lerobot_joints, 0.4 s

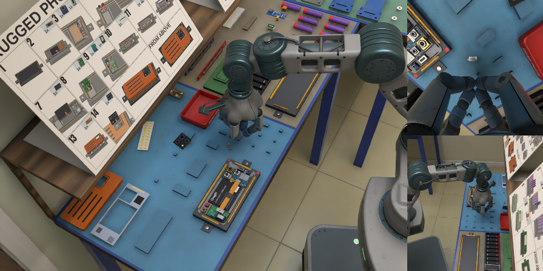R joints 99 -96 31 74 1 74 103, 485 -189 53, 0 -1 -100, -30 -95 1, 6, tips 0 -12 157, 13 0 158, 0 13 158, -13 0 158. Torso joints 463. Base. Camera 434 551 1061, 12 -58 -81, -99 -10 -8
{"j1.pos": 99.2, "j2.pos": -96.4, "j3.pos": 31.4, "j4.pos": 74.4, "j5.pos": 1.2, "j6.pos": 74.2, "j7.pos": 103.5, "grip.pos": 4, "thumb_x.pos": 0.0, "thumb_y.pos": -12.3, "thumb_z.pos": 157.4, "index_x.pos": 13.2, "index_y.pos": 0.0, "index_z.pos": 157.8, "middle_x.pos": 0.0, "middle_y.pos": 12.7, "middle_z.pos": 158.0, "ring_x.pos": -13.1, "ring_y.pos": 0.0, "ring_z.pos": 158.0, "t1.pos": 463.4, "forward.pos": 0.0, "left.pos": 0.0, "turn_left.pos": 0.0}

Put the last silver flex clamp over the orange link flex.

{"j1.pos": 106.4, "j2.pos": -98.5, "j3.pos": 29.7, "j4.pos": 79.1, "j5.pos": -13.6, "j6.pos": 60.9, "j7.pos": 111.4, "grip.pos": 15, "thumb_x.pos": 0.0, "thumb_y.pos": -22.3, "thumb_z.pos": 157.4, "index_x.pos": 22.2, "index_y.pos": 0.0, "index_z.pos": 156.8, "middle_x.pos": 0.0, "middle_y.pos": 21.7, "middle_z.pos": 157.0, "ring_x.pos": -22.1, "ring_y.pos": 0.0, "ring_z.pos": 157.0, "t1.pos": 463.4, "forward.pos": -0.1, "left.pos": 0.0, "turn_left.pos": 0.0}
